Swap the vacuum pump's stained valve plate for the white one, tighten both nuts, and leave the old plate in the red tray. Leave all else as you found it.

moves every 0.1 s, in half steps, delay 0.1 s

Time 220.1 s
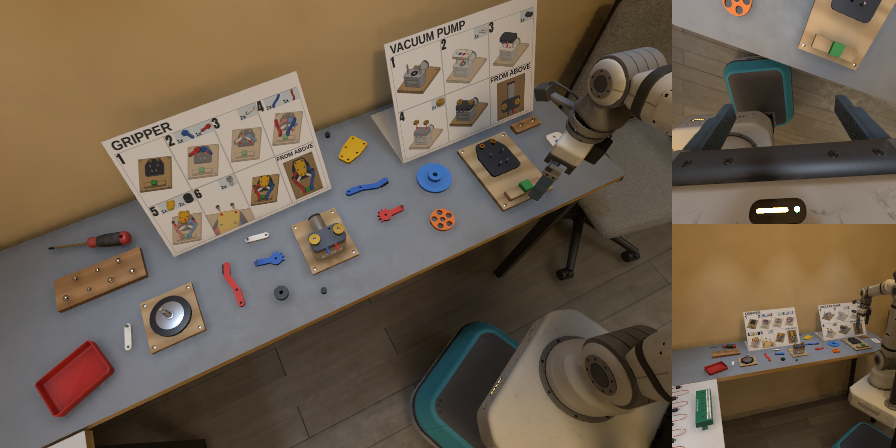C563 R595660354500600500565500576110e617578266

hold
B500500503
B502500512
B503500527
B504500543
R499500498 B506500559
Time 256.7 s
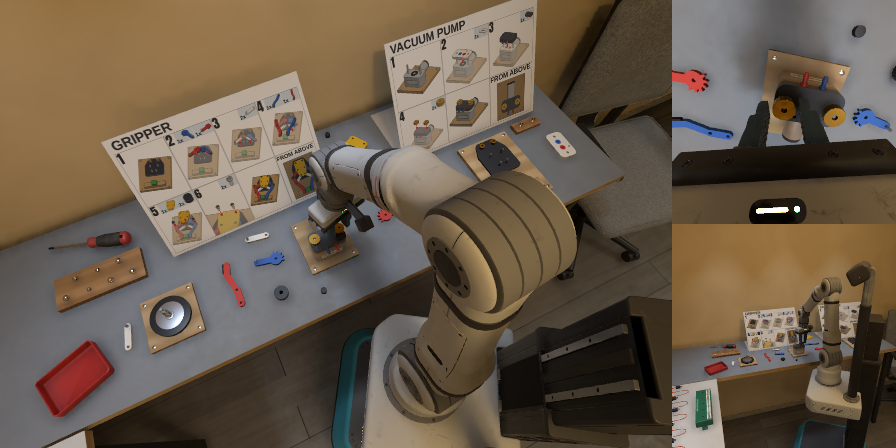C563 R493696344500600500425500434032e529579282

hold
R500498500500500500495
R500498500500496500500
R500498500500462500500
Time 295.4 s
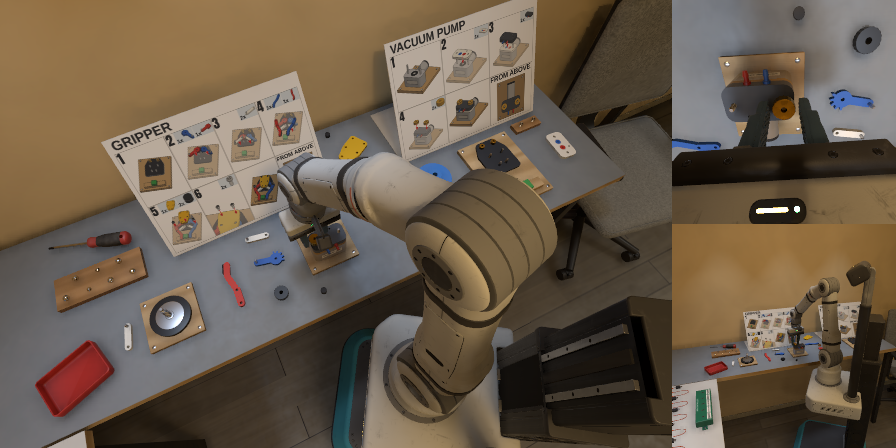C563 R480696338500600500411500455032e526579282

R500500500500570500500
R500500500500600500500
R500500500500612500500
R502500499500614500500
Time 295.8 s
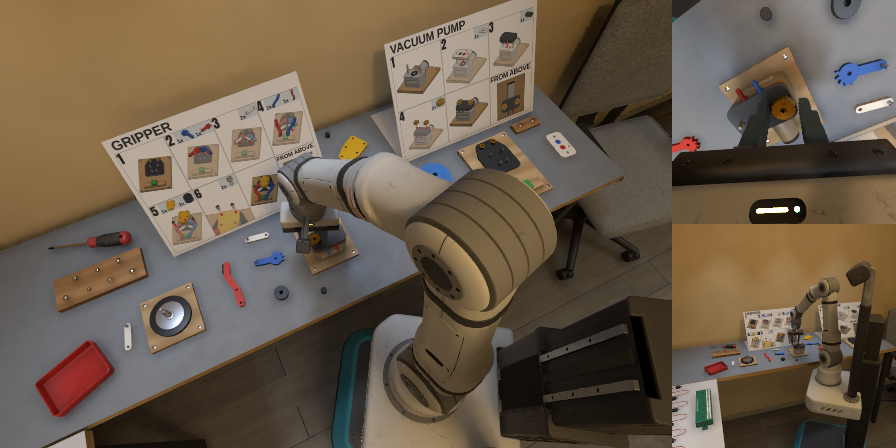C563 R480696339499600500400499496032e526579282

R500500500500614500500
R500500500500614500500
R500500500500612500500
R500500500500612500500
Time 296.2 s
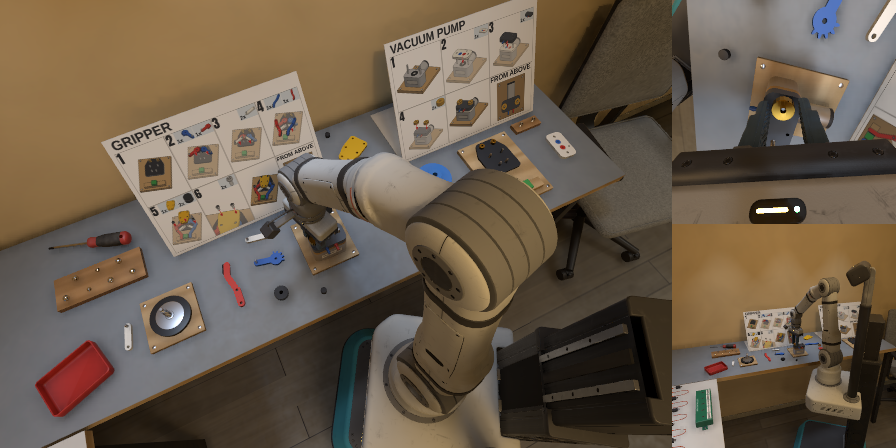C563 R480696339500600501438499579032e526579282

R500498500500614500500
R500498500500614500500
R499500498498614501500
R499500498498614501500
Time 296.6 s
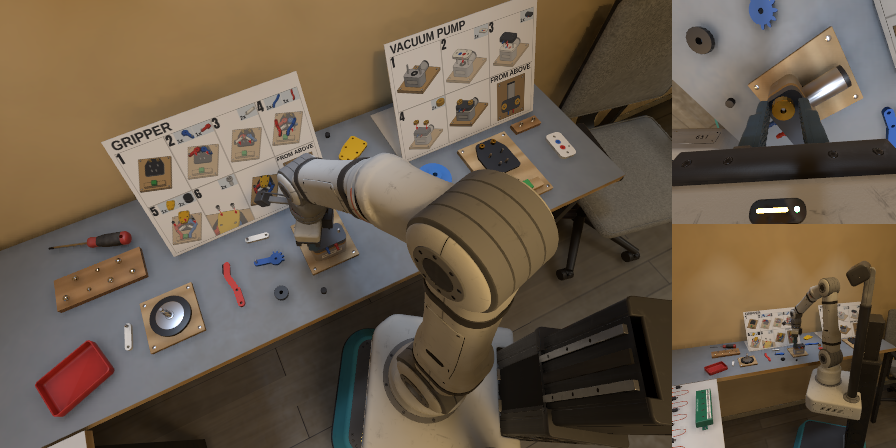C563 R480696339500600501517499599032e526579282

R500500500500612500500
R500500500499612498500
R500500500500614500500
R501500502500614500500
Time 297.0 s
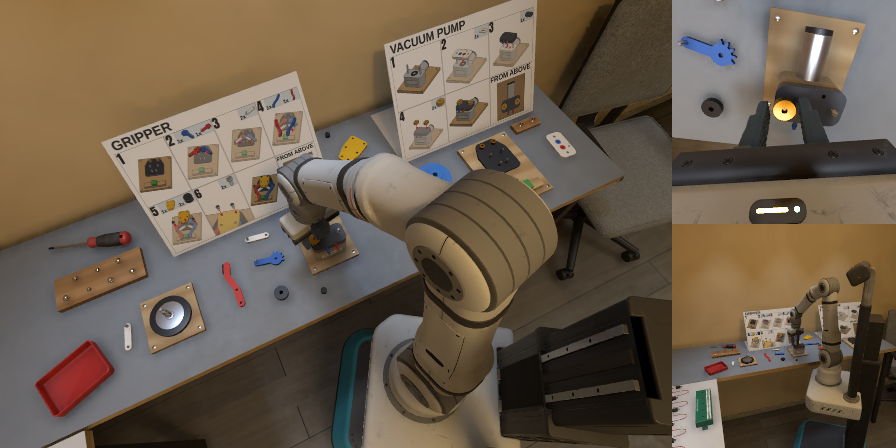C563 R480696339500600500585500553032e526579282

R500498500500614500500
R500500500500614500500
R500500500500612500500
R500500500498612501500
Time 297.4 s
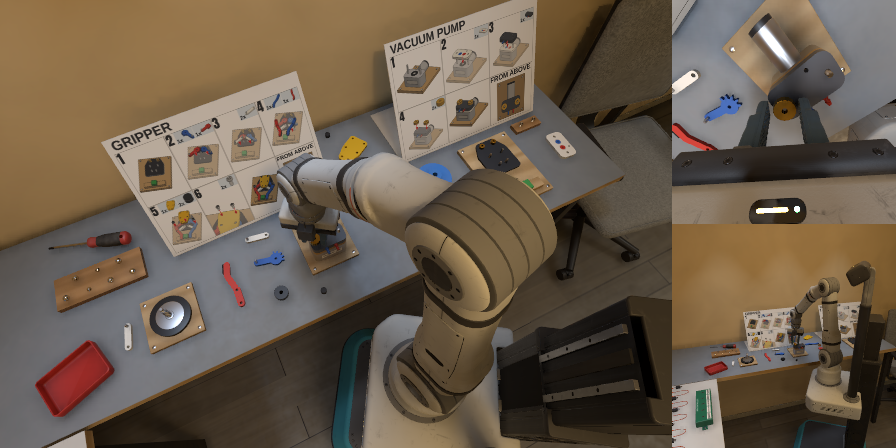C563 R480696338501600500596499473032e526579282

R500500500500614500500
R500500500500614500500
R500500500500614500500
R500498500500614500500
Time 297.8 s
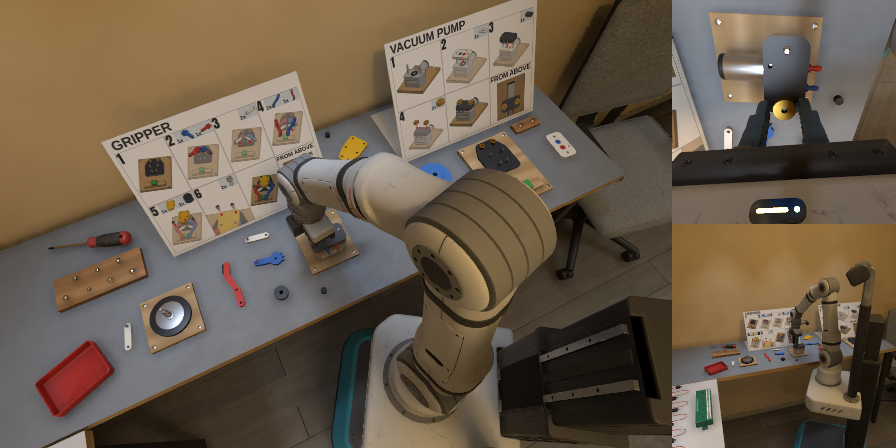C563 R480696338500600499544499410032e526579282

R500500500500612500500
R500500500500612500500
R500500500500614500500
R500498500500590500500
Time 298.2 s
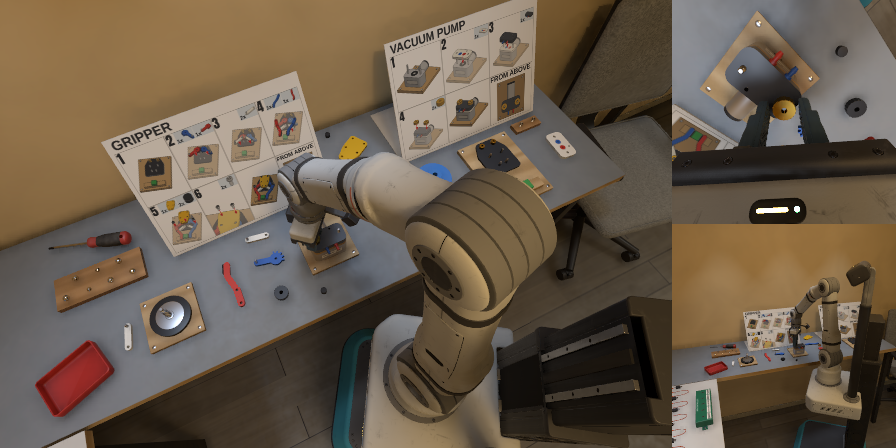C563 R480696338500600499463499407032e526579282

R500500500500544500500
R500500500
hold
R500498500500500500489
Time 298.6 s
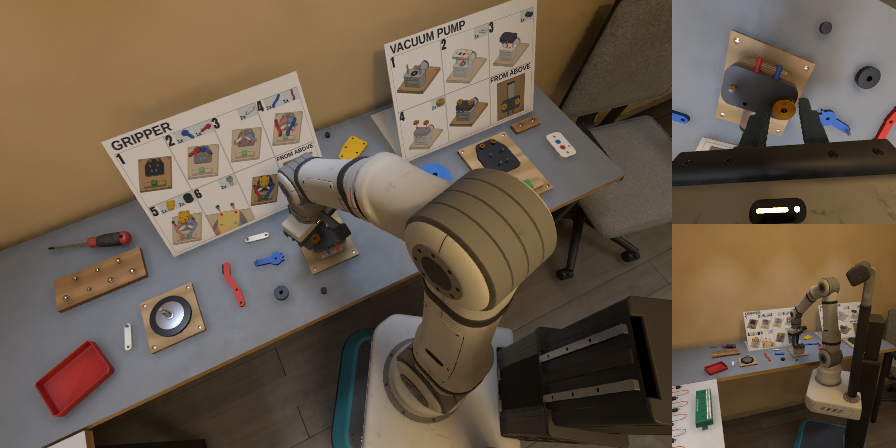C563 R480696338499600499437499422032e526579282

hold
R500500500
hold
R500500500500474500500
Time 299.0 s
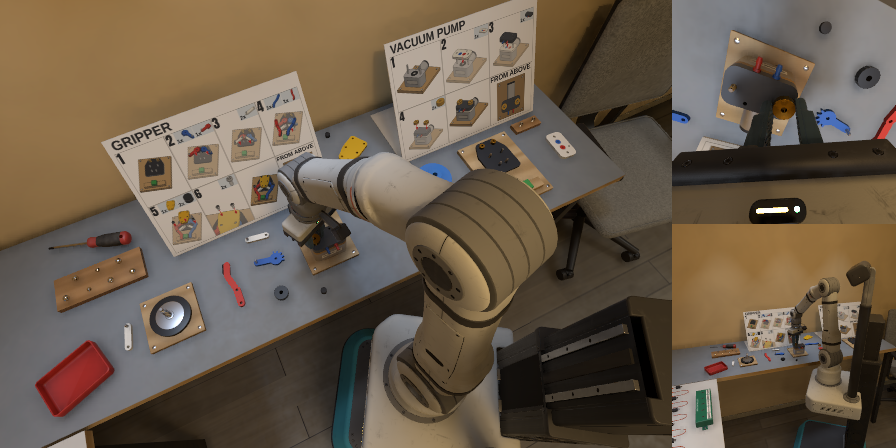C563 R480696338499600499437499422024e526579282

R500500500500430500495
R500500500500398500500
R500500500500388500500
R500500500500386500500
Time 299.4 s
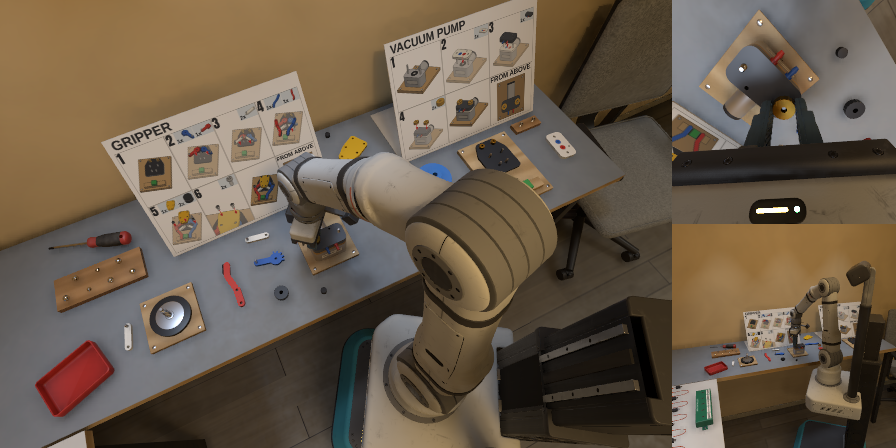C563 R480696338500600499486499401024e526579282

R500500500501386502500
R500500500501386502500
R501500502500388500500
R501500502500386500500
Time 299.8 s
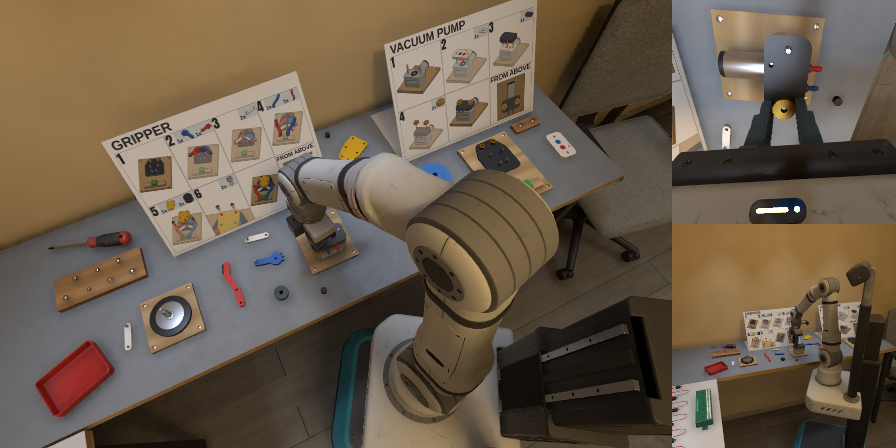C563 R480696338500600499564500423024e526579282

R501500502500386500500
R501500502502386499500
R501500502503386500500
R500500503501386502500
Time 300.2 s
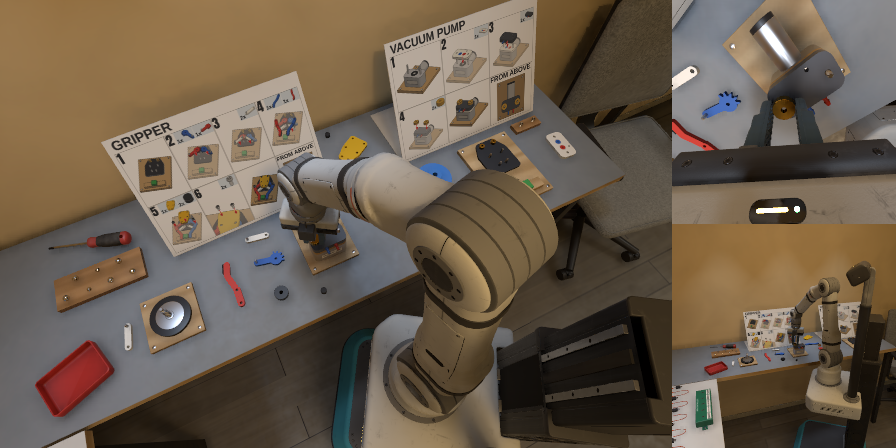C563 R480696338500600500600500497024e526579282

R500500503500388500500
R498500501500388500500
R498500501500386500500
R498500501500386500500
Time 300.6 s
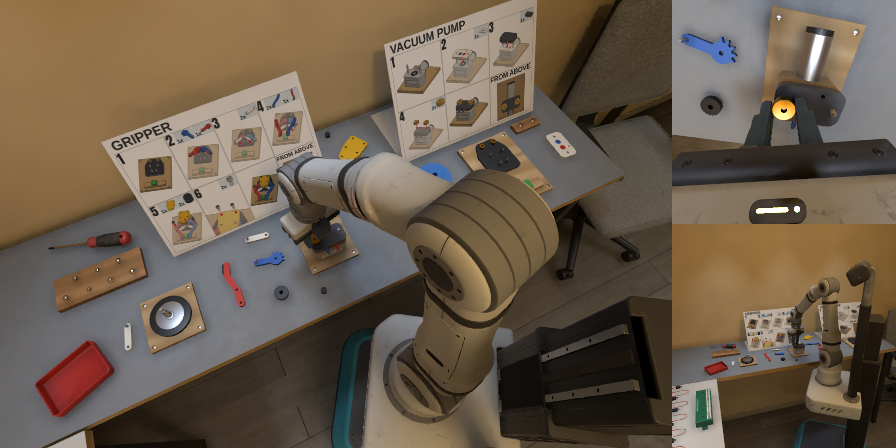C563 R480696339500600500570500571024e526579282

R498500501501386502500
R498500501501386502500
R498500501501386502500
R498500501500386500500
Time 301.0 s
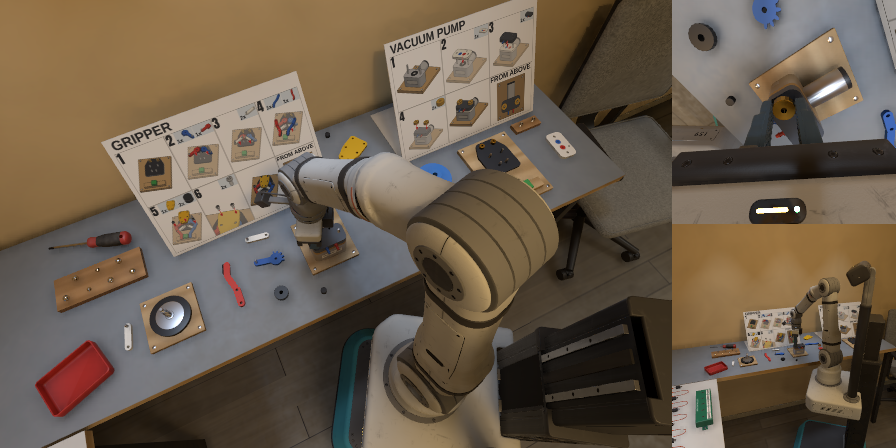C563 R480696339500600500493500600024e526579282

R498500501500386500500
R498500501501386502500
R500500500501388502500
R500500500501388502500
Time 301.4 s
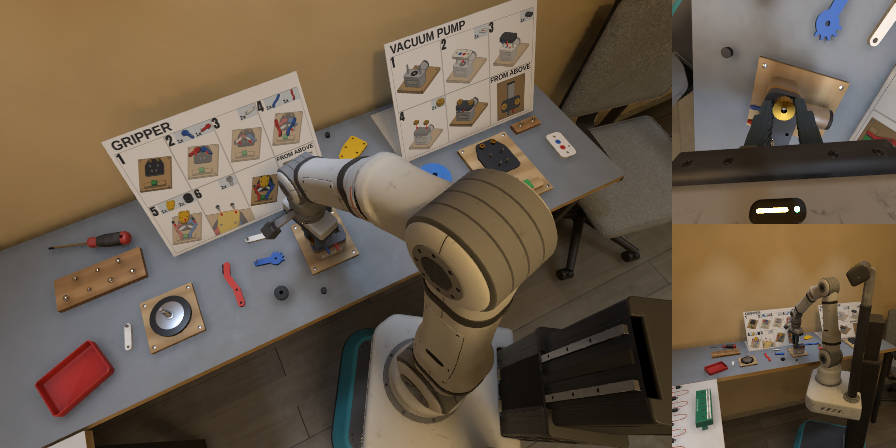C563 R480696338500600500421500562024e526579282

R500500500501386502500
R498500501501386502500
R498500501501386502500
R498500501501412502500
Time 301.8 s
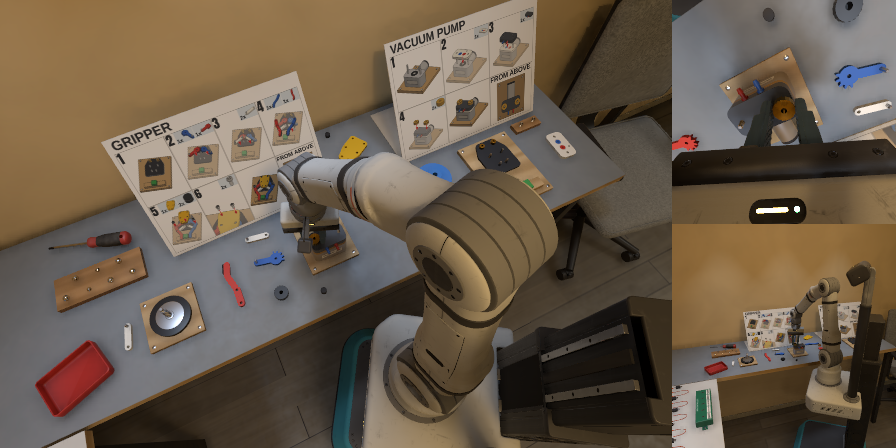C563 R480696338500600499401500483024e526579282

R498500501501456502500
hold
hold
R498500501500500500515
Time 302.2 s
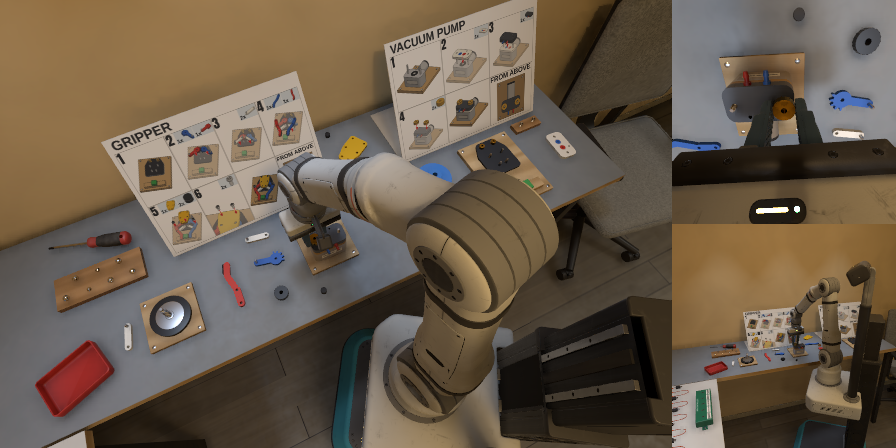C563 R480696338500600500411499454024e526579282

R498500501500500500508
R500500500
hold
R500500500500508500500
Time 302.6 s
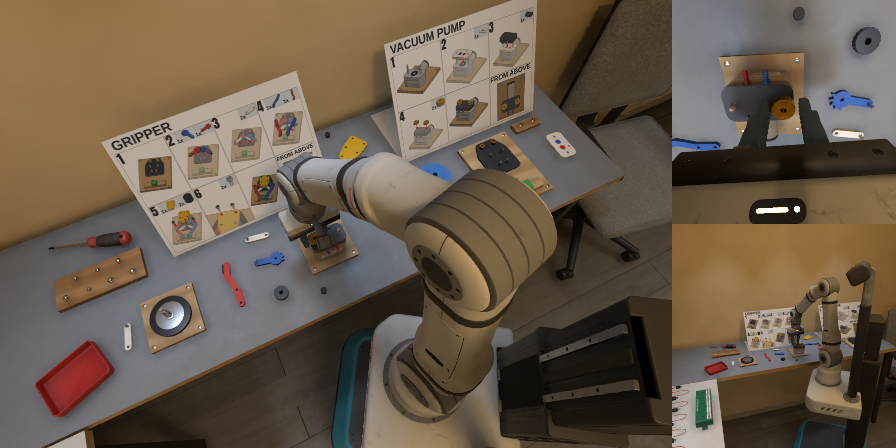C563 R480696338500600500411500454032e526579282

R500500500500548500500
R500500500500590500500
R500498500500610500500
R500498500500612500500
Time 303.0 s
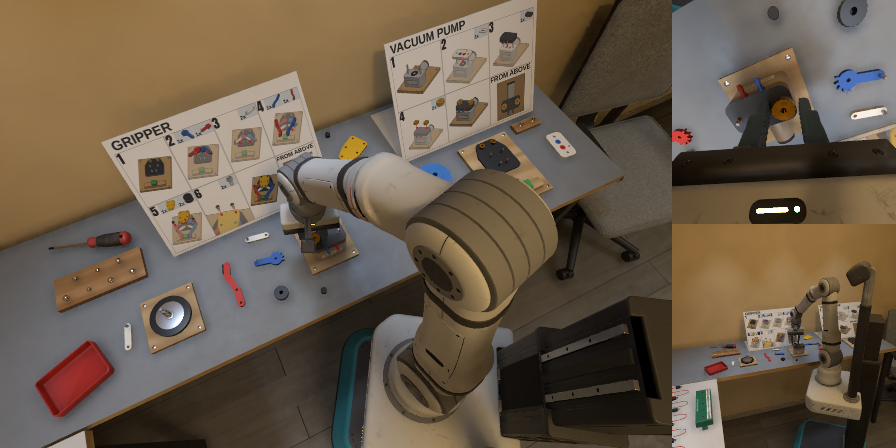C563 R480696338500600500400500497032e526579282

R500500500500612500500
R500500500500614500500
R500500500500614500500
R500500500500614500500
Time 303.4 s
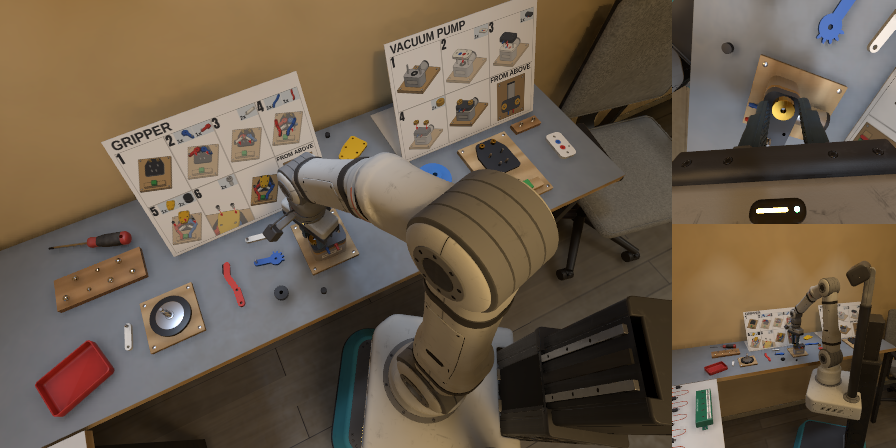C563 R480696339499600500431499572032e526579282

R500500500500612500500
R500500500500612500500
R500500500500614500500
R500500500500614500500
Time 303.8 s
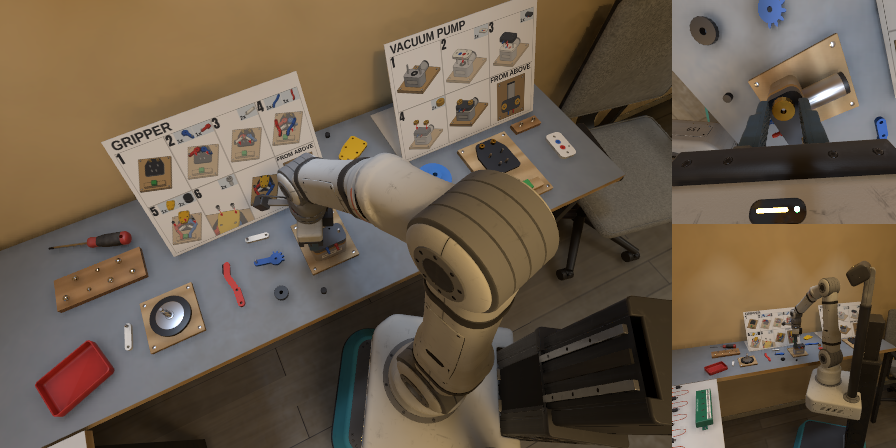C563 R480696339500600501506499600032e526579282

R500498500498614501500
R500498500498614501500
R500500500500614500500
R500500500499612498500
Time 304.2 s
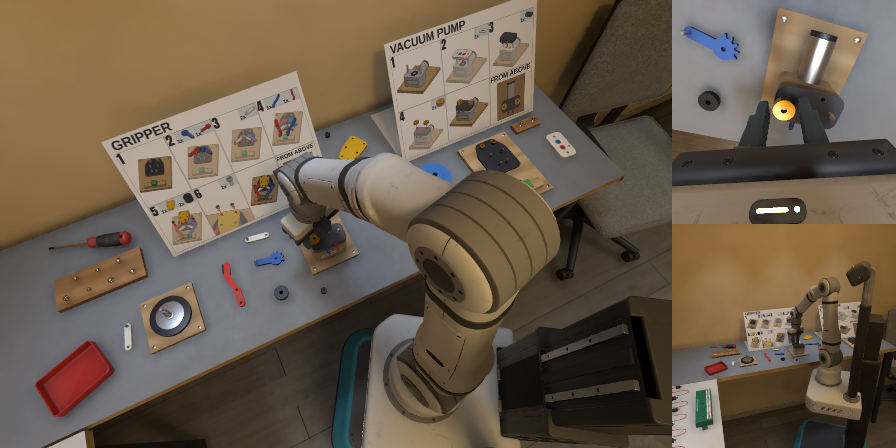C563 R480696339500600500579500562032e526579282

R500500500500612500500
R500500500500614500500
R500500500500614500500
R500500500498614501500
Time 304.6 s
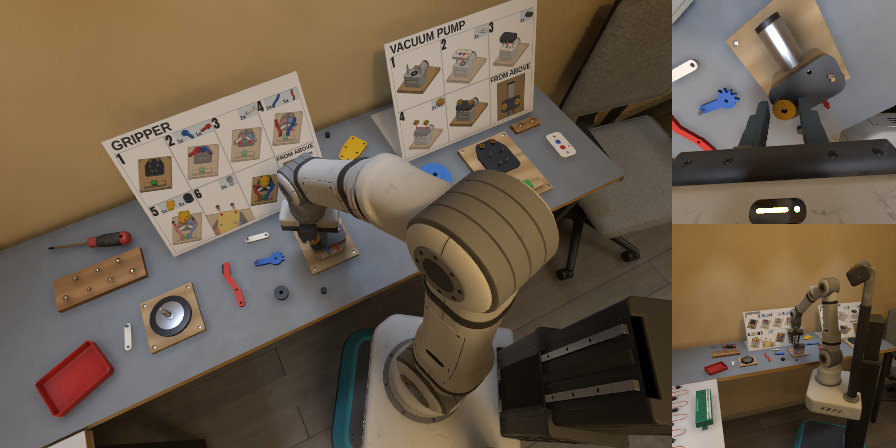C563 R480696338500600500599500483032e526579282

R500500500500614500500
R500500500500612500500
R500500500500612500500
R500500500500614500500
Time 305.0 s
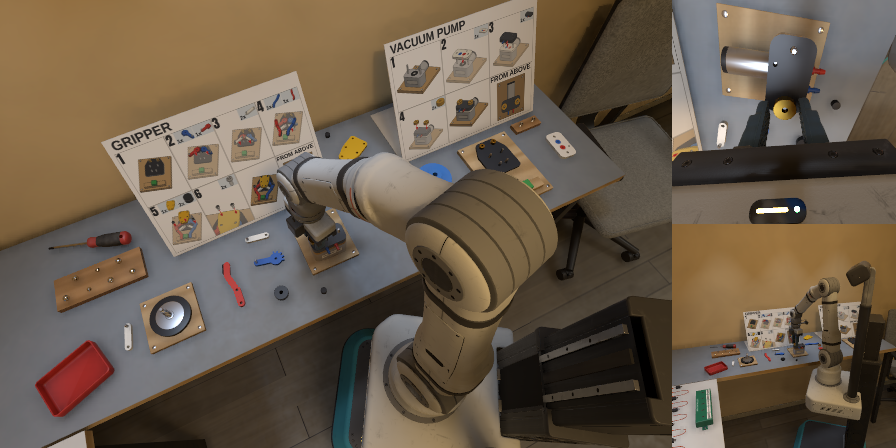C563 R480696338500600499554500416032e526579282

R500498500500614500500
R500498500500614500500
R500500500500614500500
R500500500500606500500
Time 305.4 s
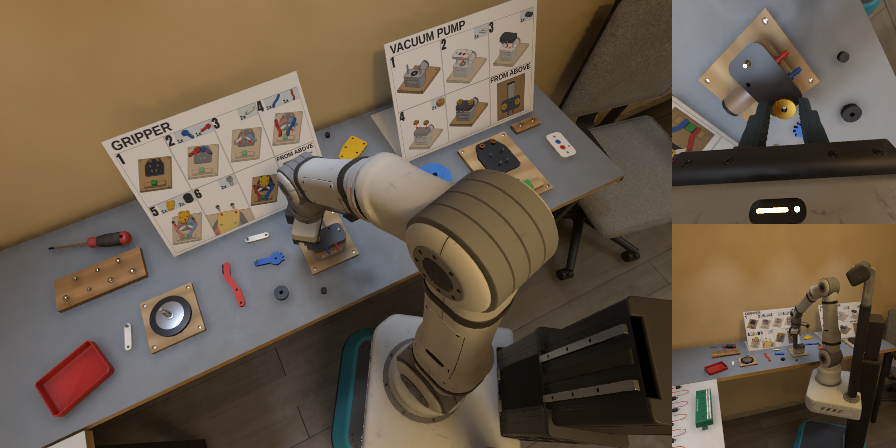C563 R480696338500600499473499404032e526579282

R500500500500566500500
R500500500500524500500
hold
R500500500500500500489
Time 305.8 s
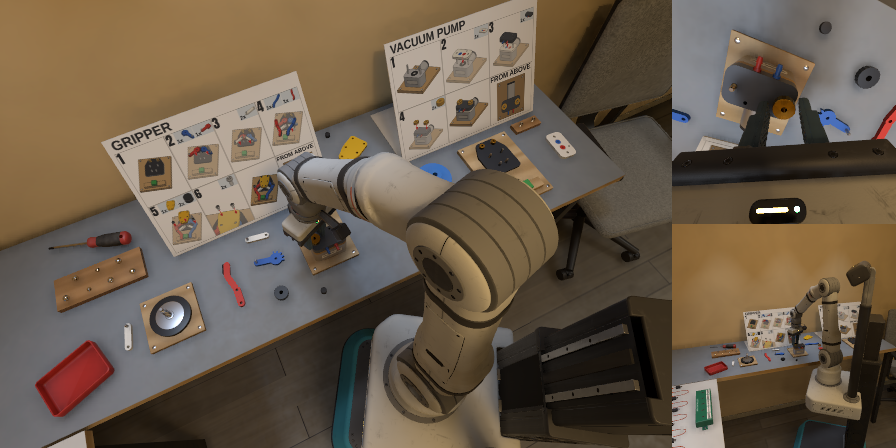C563 R480696338499600499437499422032e526579282

hold
hold
hold
R500500500500492500500
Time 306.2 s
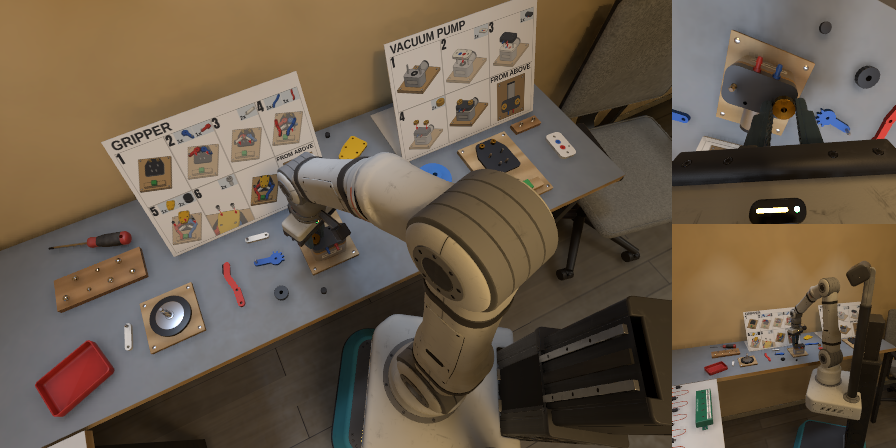C563 R480696338499600499437499422024e526579282

R500500500500452500495
R500500500500412500500
R500500500500392500500
R501500502500386500500
